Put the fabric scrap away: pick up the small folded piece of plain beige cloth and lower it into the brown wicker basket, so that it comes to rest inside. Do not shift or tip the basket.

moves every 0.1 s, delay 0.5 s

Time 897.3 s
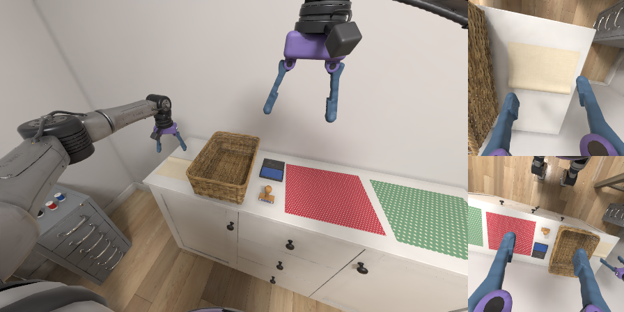C539 R529532322500600500405500532100e589503276 L426610400500600500401500489100e402547324

L501536501
L500525500
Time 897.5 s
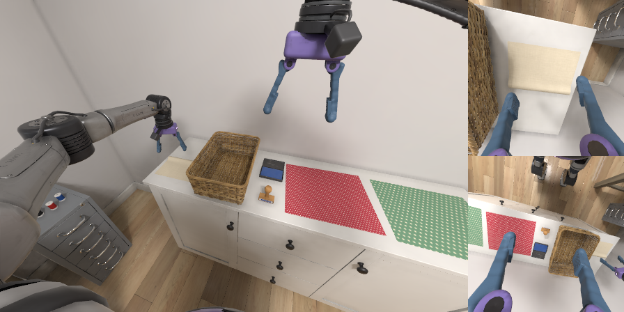C539 R529532322500600500405500532100e589503276 L426611400500600501401500489100e402547324

L500514500
L500507500
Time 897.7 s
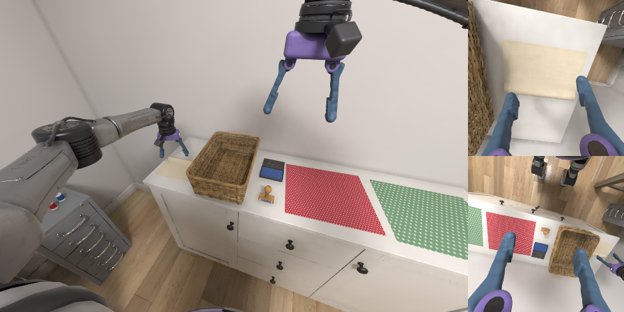C539 R529532322500600500405500532100e589503276 L427621400500600500401500489100e404550324

L500503501
L500503500
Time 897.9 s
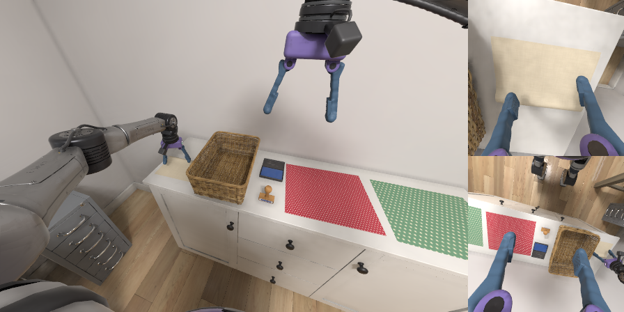C539 R529532322500600500405500532100e589503276 L428631400500600500401500489100e408555325

L500503500
L500503500
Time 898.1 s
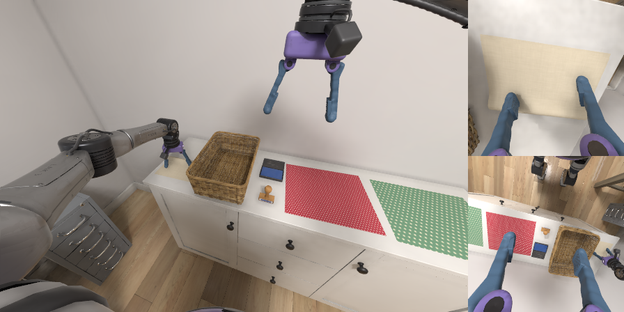C539 R529532322500600500405500532100e589503276 L428636400500600500401500489100e411558325

L500503500
L500504500
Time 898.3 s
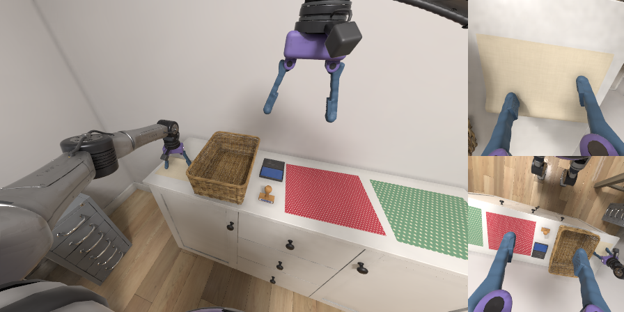C539 R529532322500600500405500532100e589503276 L428637401500600500401500489100e411559325

hold
hold
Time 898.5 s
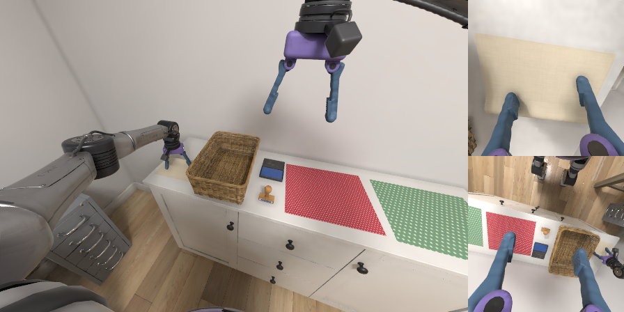C539 R529532322500600500405500532100e589503276 L428637401500600500401500489100e412559325

hold
L500504500499500500490
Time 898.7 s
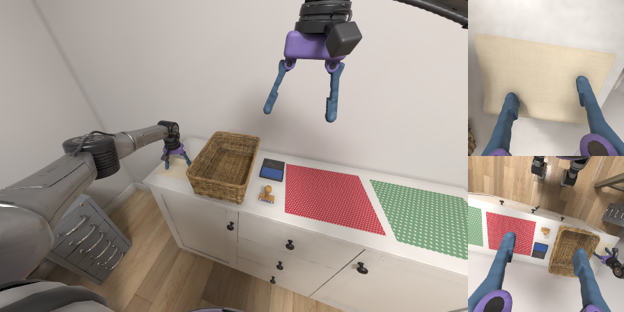C539 R529532322500600500405500532100e589503276 L428637401500600500401500489100e412560325

L500504500500500500490
L500504500500500500490
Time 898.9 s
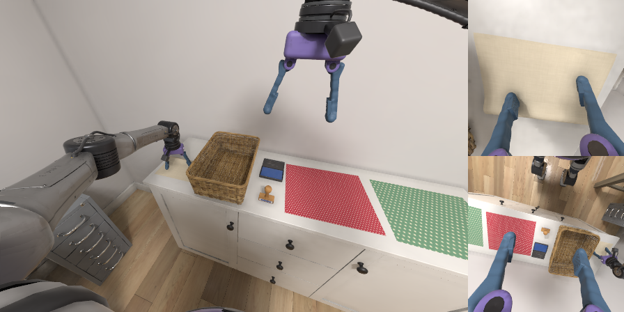C538 R529532322500600500405500532100e589503276 L428637401500600501401500489100e412560326

L499504499499500500490
L500504499499500500490
L500505499500500500490
L500505499500500500490
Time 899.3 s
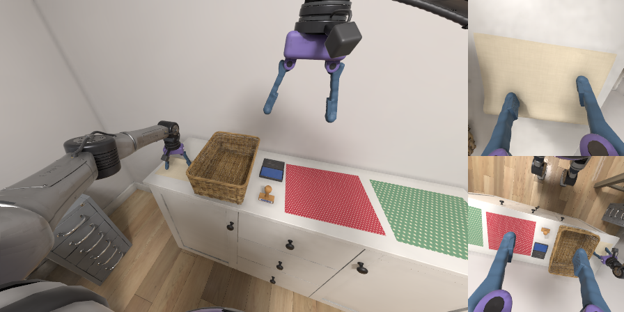C538 R529532322500600500405500532100e589503276 L428637401500600500401500489100e413560326

L499505499499500500490
L499504499499500500490
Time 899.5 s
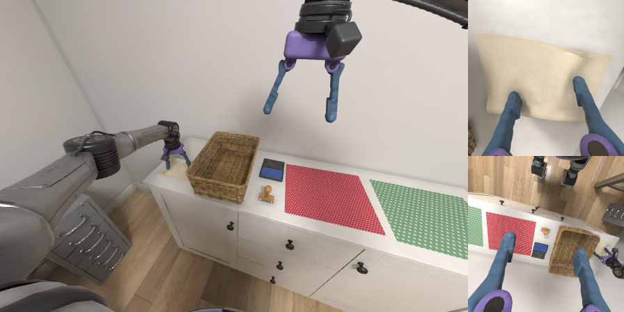C538 R529532322500600500405500532100e589503276 L428637401500600501401500489091e412560326

L500505499500500500490
L500504499500500500490
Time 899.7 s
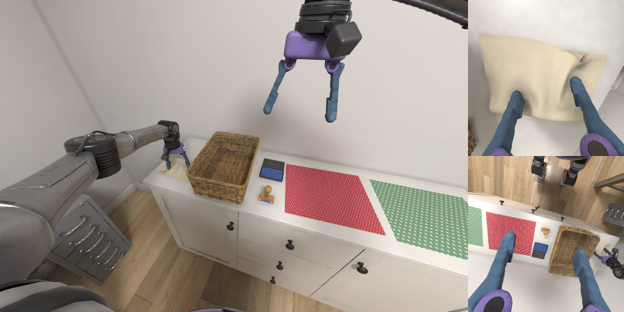C538 R529532322500600500405500532100e589503276 L428637401500600500401500489081e413560326

L499504499499500500490
L499504500499500500490
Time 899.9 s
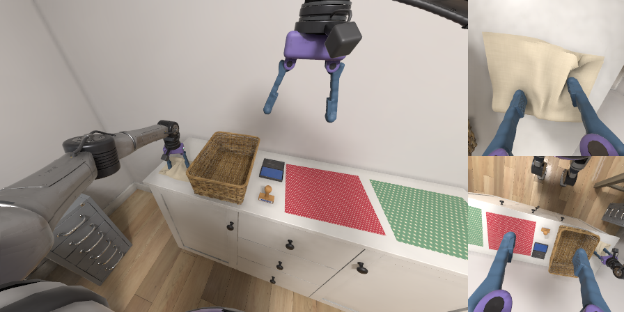C538 R529532322500600500405500532100e589503276 L428637401500600501401500489072e412560326

L500504500500500500490
L500504499500500500490
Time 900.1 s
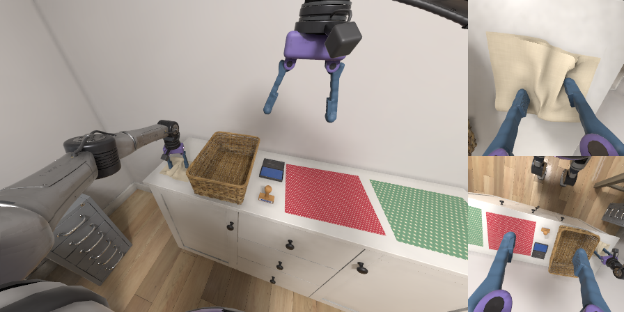C538 R529532322500600500405500532100e589503276 L428637401500600500401500489062e412559326

L499504499500500500490
L499504499500500500490
